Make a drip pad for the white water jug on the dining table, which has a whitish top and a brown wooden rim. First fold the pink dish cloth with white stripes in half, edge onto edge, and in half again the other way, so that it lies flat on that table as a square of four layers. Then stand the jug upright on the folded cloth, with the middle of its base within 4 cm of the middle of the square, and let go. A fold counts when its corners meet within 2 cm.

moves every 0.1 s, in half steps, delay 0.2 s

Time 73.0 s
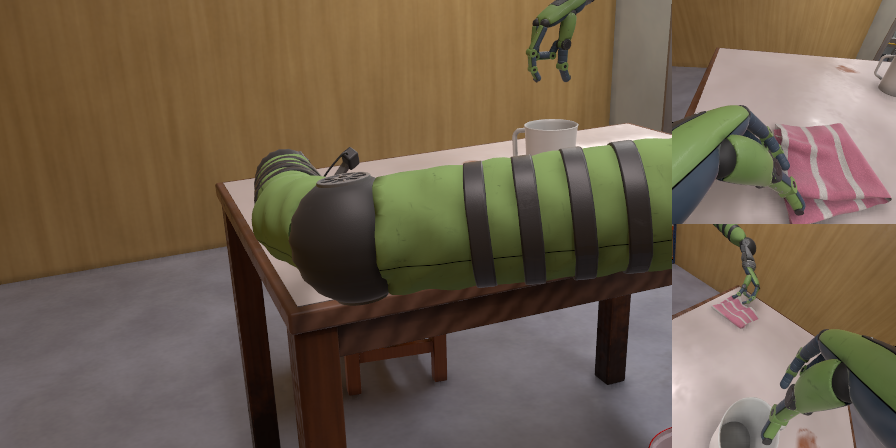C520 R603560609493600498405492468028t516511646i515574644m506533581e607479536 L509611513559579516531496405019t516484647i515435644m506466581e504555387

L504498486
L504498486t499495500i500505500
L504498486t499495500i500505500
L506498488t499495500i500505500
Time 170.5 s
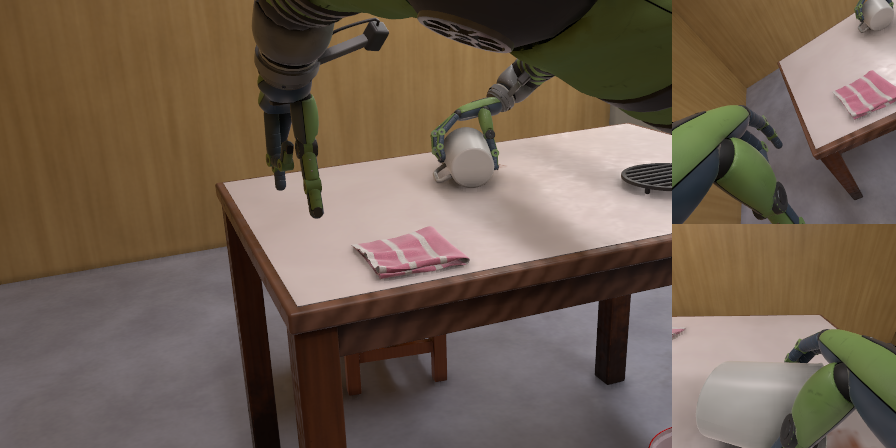C520 R564606631477584450403479510100t515478643i523593644m506594644e615540570 L487564449500600500539500408074t515521643i515397643m506467581e523501333

hold
hold
Ri500498500
Rt501506502i499497501
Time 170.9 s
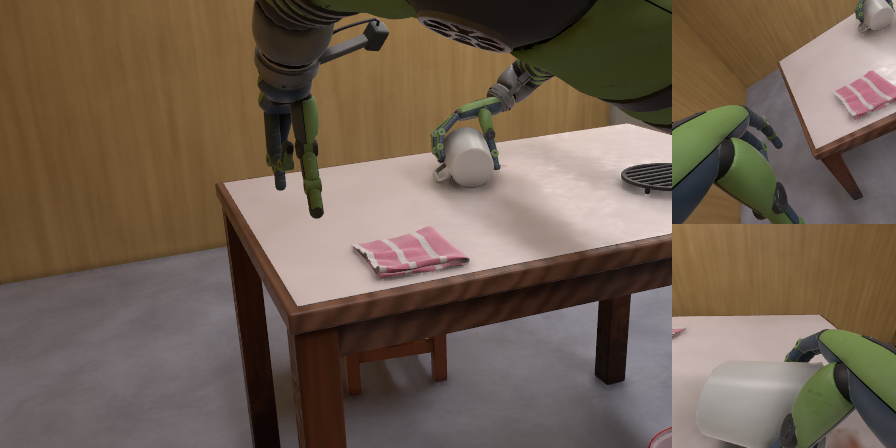C520 R564606631477584450403479509095t516484644i523593644m506593644e615540570 L487564449500600500539500408074t515521643i515397643m506467581e523501333

Rt501512503i499493500m500496499
Rt501518504i499488500m500493499
hold
Rt499508502i499491500m500495500
Rt499502501i499493500m500496500
Rt499502501i499495500m500497500
Rt500506502i500495500m500497499
Rt500506502i500496500
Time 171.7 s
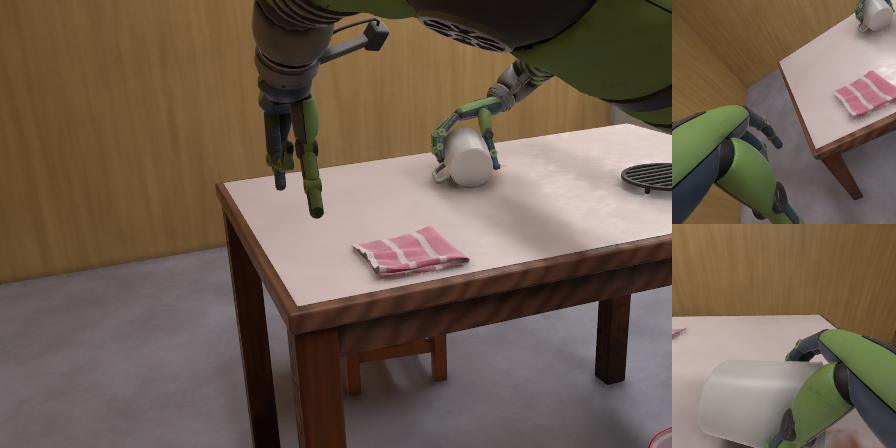C520 R564606631478584450403479509103t515477642i523595644m506595644e615540570 L487564449500600500539500408074t515521643i515397643m506467581e523501333

Rt500504501
Rt500507502i499493500m500495500
Rt500511503i499490500m500494500
Rt499507502i499493500m500496500
Rt499504501i499495500m501497499
Rt499501500i500496500m501498499
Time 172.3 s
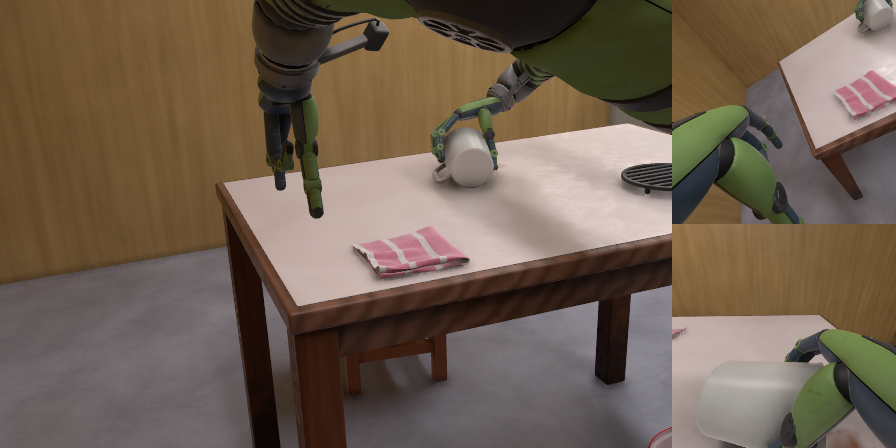C520 R564606630477584450403479510097t515482644i523593644m506593644e615540570 L487564449500600500539500408074t515521643i515397643m506467581e523501333

Rt500501500i500497500
Rt500501500i500498500
Rt500500501m500499500
Ri499499500
hold
Rt501502500
Ri500498500
hold
Ri500499500
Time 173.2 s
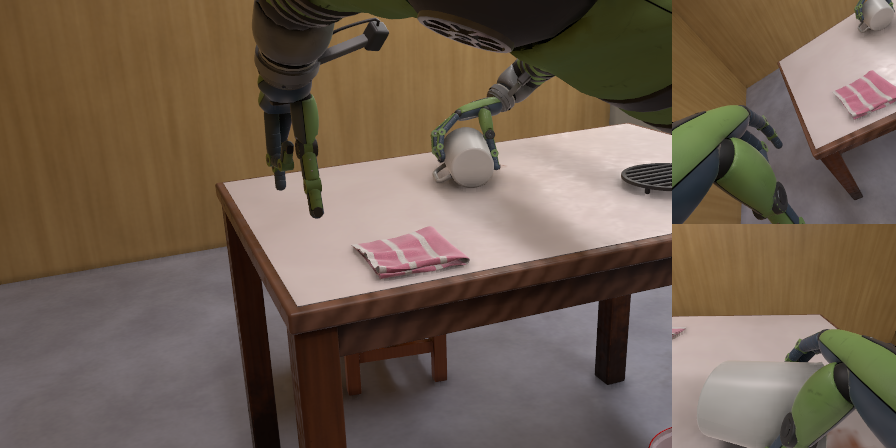C520 R564606630477584450403479509100t515479643i523594644m507594644e615540570 L487564449500600500539500408074t515521643i515397643m506467581e523501333

Rt500499500m499500500
hold
hold
hold
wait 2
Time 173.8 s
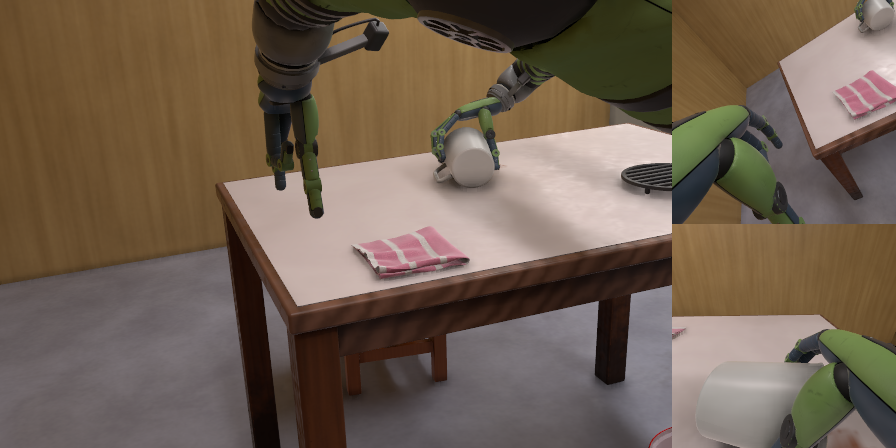C520 R564606630477584450403479509100t515478643i523593644m506593644e615540570 L487564449500600500539500408074t515521643i515397643m506467581e523501333

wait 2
Rt500504501i500484500m500487500
hold
Rt500505501m500486499
Rt500507502i500492499m501485498
Rt501511504i500494500m501484497
Ri500493499
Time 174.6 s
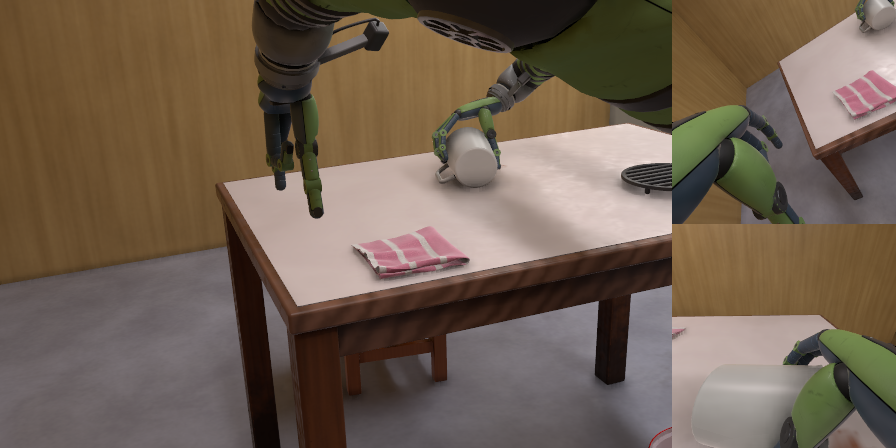C520 R564606631477584450403479509101t515471640i524587645m506587645e615540570 L487564449500600500539500408074t515521643i515397643m506467581e523501333

Rt502517507
hold
hold
hold
hold
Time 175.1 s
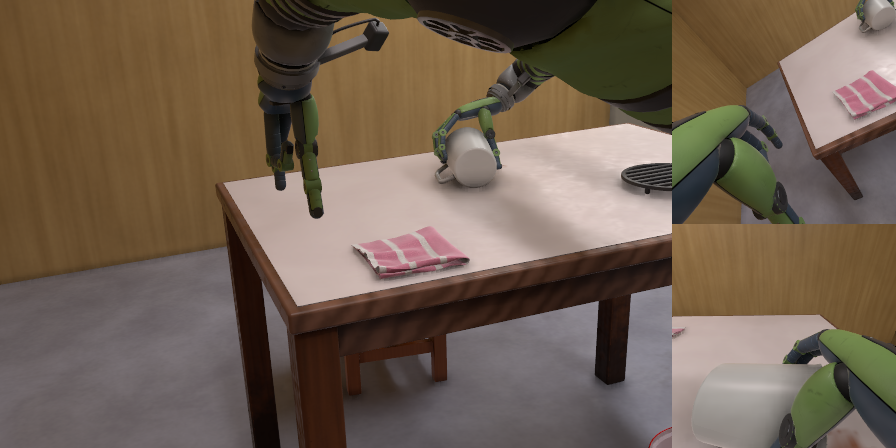C520 R564606631477584450403479509097t517475642i524588644m507587645e615540570 L487564449500600500539500408074t515521643i515397643m506467581e523501333

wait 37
R501484494507500499500
R498470488514500499500
R493446478526500497500
R490436467533500497500
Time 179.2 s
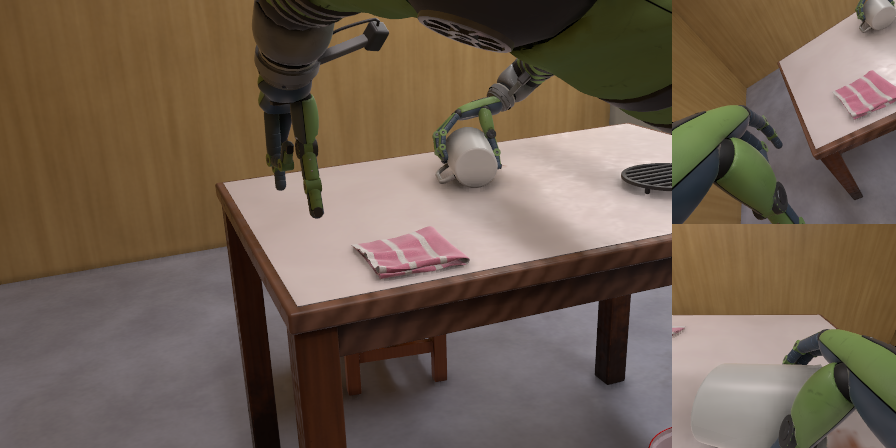C520 R564605630478586453403479509097t517475642i524587644m507586645e612535568 L487564449500600499539499408074t515521643i515397643m506467581e523501333

R487438462539500495500
R489452463541500493500e438394422
R490466465541500493500e445412421
R491474466541500493500e452424423
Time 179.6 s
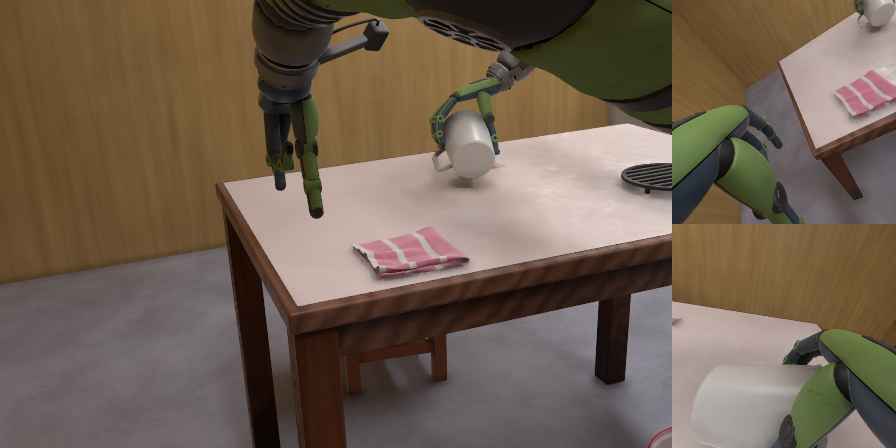C520 R562596626479594474402480505097t517475642i524587644m507586645e601513556 L487564449500600499539499408074t515521643i515397643m506467581e523501333

R490478465541500493500
R487478462542500495500
R485480456542500495500
R484482451541500493500
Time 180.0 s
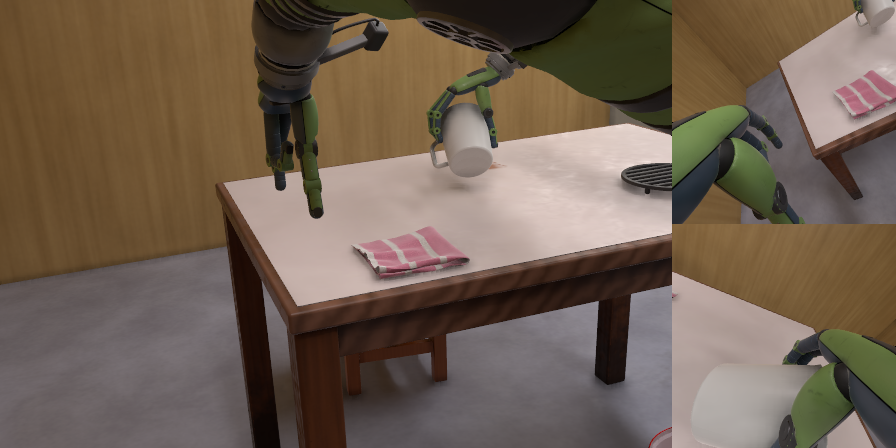C520 R560592621482598499402482500097t517475642i524587644m507586645e594499542 L487564449500600499539499408074t515521643i515397643m506467581e523501333

R483484450541500493500e469448410
R482486451541500493500e469456410
R482490451541500493500e470464411
R483492452541500493500e472470413
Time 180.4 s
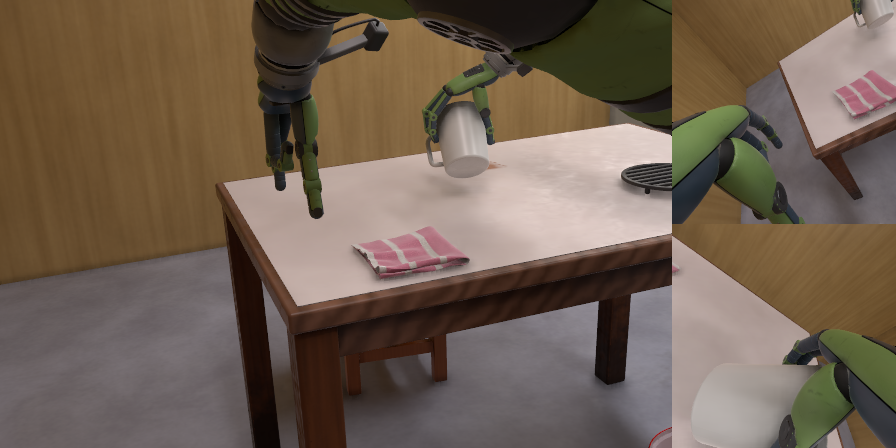C520 R556589614485596524401486496097t517475642i524587644m507586645e589489526 L487564449500600499539499408074t515521643i515397643m506467581e523501333

R483496450542500495500e469482412
R484498451542500495500e464496409
R482502448541500493500e446520397
R482504448541500493500e430548382
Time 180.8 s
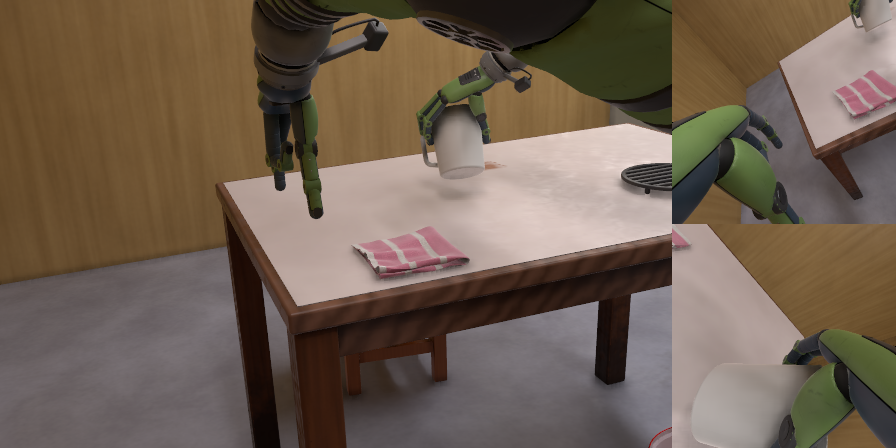C520 R553588607488587548401490493097t517475642i524587644m507586645e583484510 L487564449500600500539500408074t515521643i515397643m506467581e523501333

R479504445541500493500e419574368
R479502448542500495500e421594361
R481500454538502496500e431608368
R485502458533502497500e446610380
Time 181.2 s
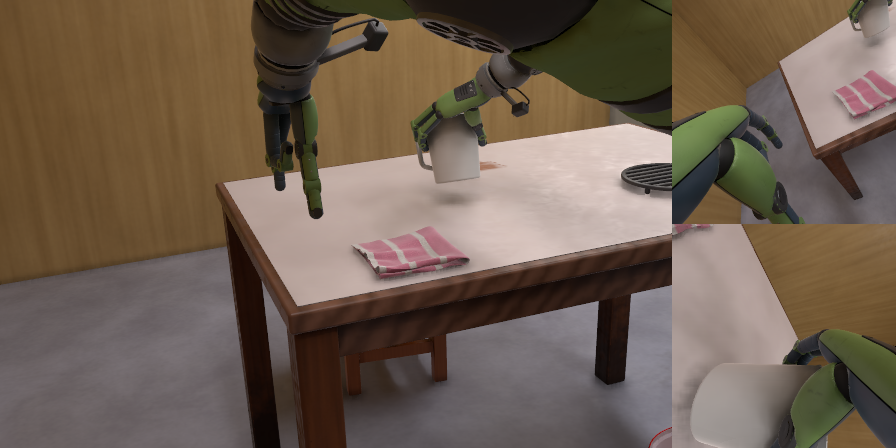C520 R550588598491573568400496492097t518475642i524587644m507586645e571495488 L487564449500600500539500408074t515521643i515397643m506467581e523500333

R490502467528500496500e461600403
R493500475522500498500e476580427
R496500485514500499500
hold
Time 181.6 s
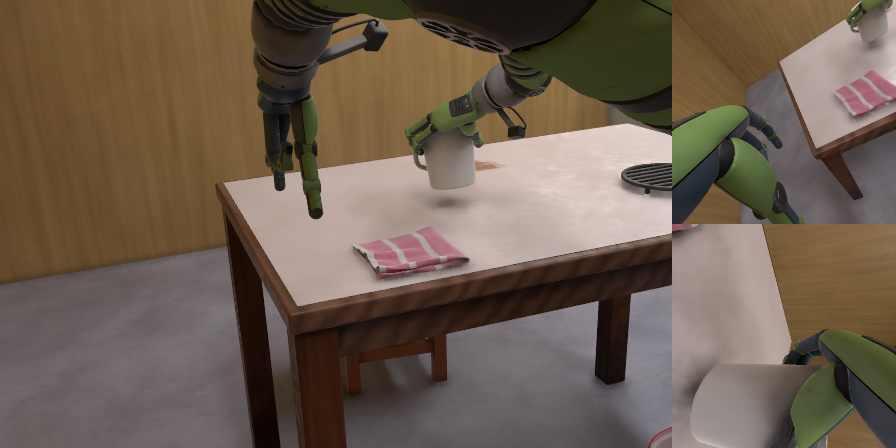C520 R547588593493560580400500492097t518475642i524587644m507586645e563512469 L487564448500600500539500408074t515521643i515397643m506467581e523501333

hold
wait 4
R502498503
hold
hold
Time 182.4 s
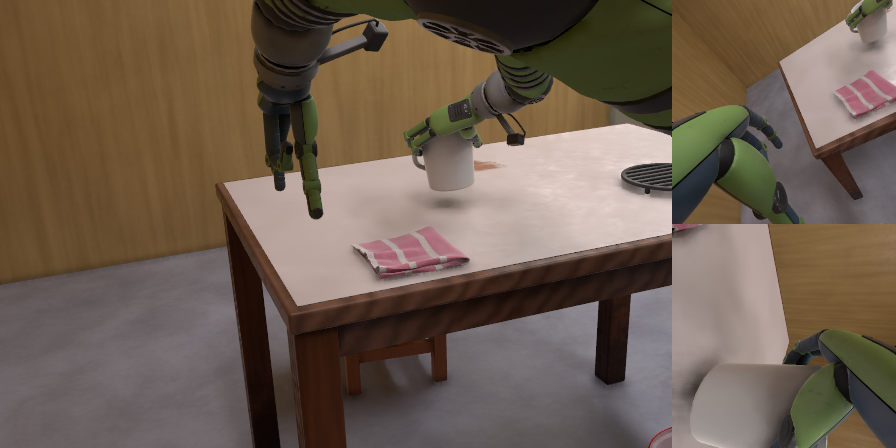C520 R547588592493557582400500492097t518475642i524587644m507586645e562515466 L487564448500600500539500408074t515521643i515397643m506467581e523501333

hold
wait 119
R495496484500506500500e499520463 L499498480500496500500
R486494463501516502500e503540426 L498496458500490500500
R472488438502526503500e511556379 L495496435500484500500
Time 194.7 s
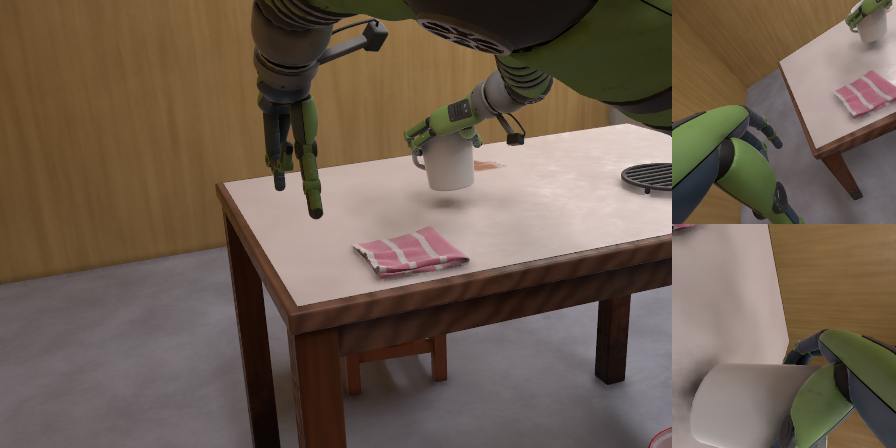C520 R547588592494558582400500492097t518475642i524587644m507586645e562516465 L487564448500600500539500408074t515521643i515397643m506467581e523500333

R465484420502532503500e525562361 L493494424500482500500
R460484411504534505500e536560359 L491494415500480500500
R459488410504534505500e545546373 L488494407500478500500
R460492411504534505500e548522393 L489494402500476500500
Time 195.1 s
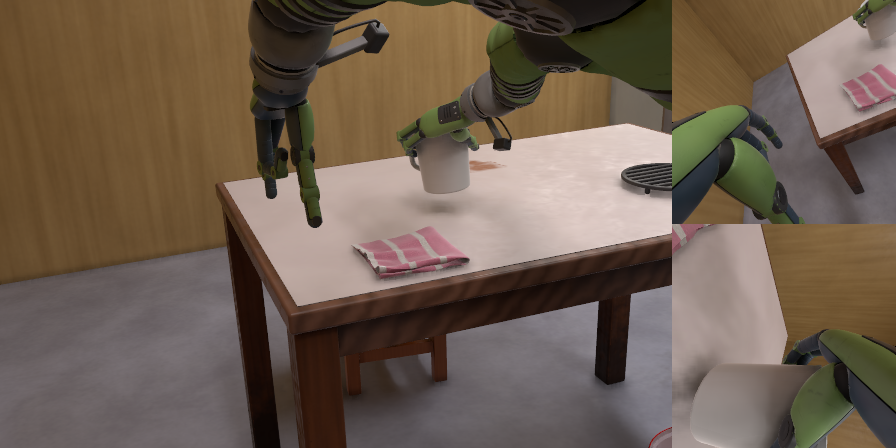C520 R542586581506557582400499508097t518475642i524587644m507586645e566526443 L486563437500600500547500412074t515521643i515397643m506467581e531497324

R465496413502536503500e548488419 L488494397500474500500
R462496410504536505500e548446442 L489494396498474501500
R461494409504536505500 L489494396498474501500
R458494405505534503500 L491494398500476500500
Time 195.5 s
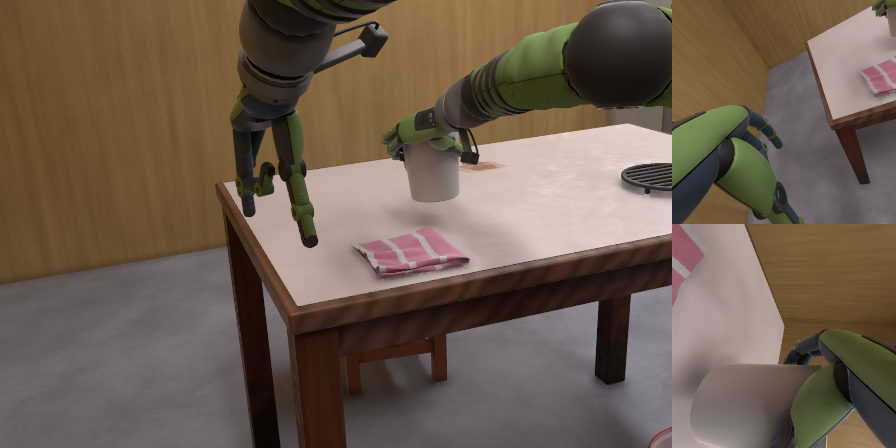C520 R536585565522556580404496529097t518475642i524587644m507586645e574526426 L483563419500600500560500420074t515521643i515397643m506467581e544493313

R460494404502534503500 L490494401500476500500e562494456
R461496403502534503500e521410529 L490494406499478498500
R462496407502536503500e510428538 L491496415497478500500
R465498418502536503500e496454544 L493496427500482500500
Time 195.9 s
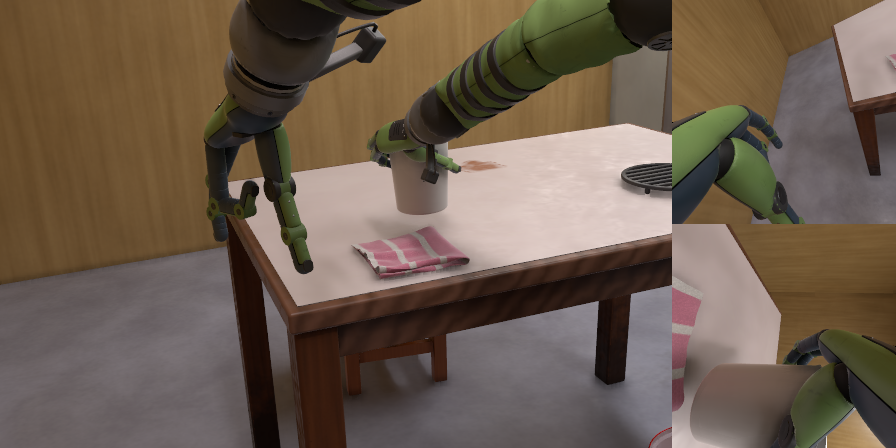C520 R529585548537555575413493548097t518475642i524587644m507586645e580508427 L481562401500600500572500430074t515521643i515397643m506467581e555491305

R471500431502536503500e486472547 L494496438498484501500
R480512442501524502500e484488538 L497496461
R484524454e487498526 L499496483
R491528469500504500500e489508511
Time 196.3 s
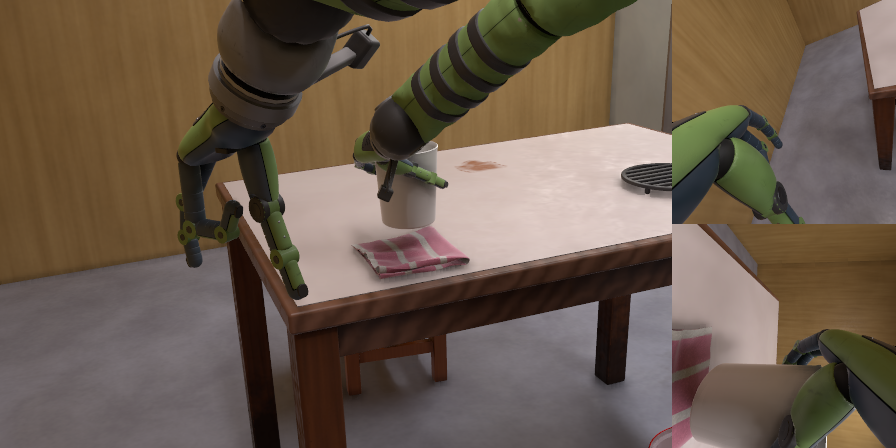C520 R524585533551554567425490566097t518475642i524587644m507586645e579501434 L479562388500600500579500439074t515521643i515397643m506467581e563491301

R495524484 L503498500500500500500
hold
R502506499
hold
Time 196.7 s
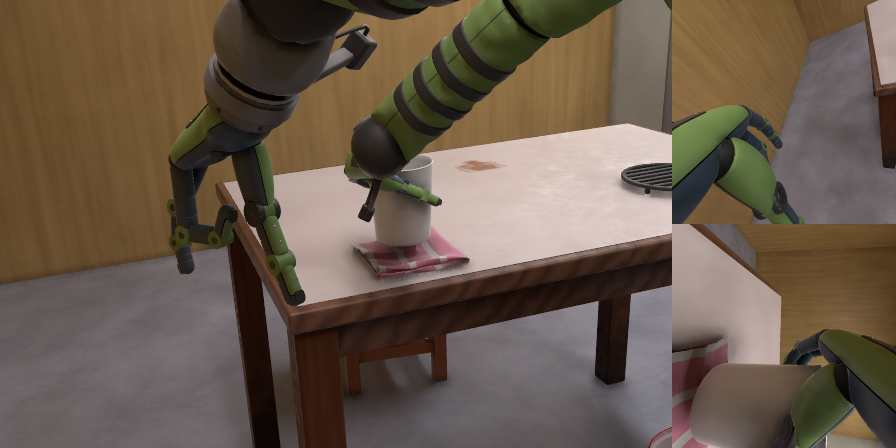C520 R522590527553554565428490568097t518475642i524587644m507586645e577503435 L479562387500600500579500439074t515521643i515397643m506467581e563490301

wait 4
R503496500
R504496502
hold
hold
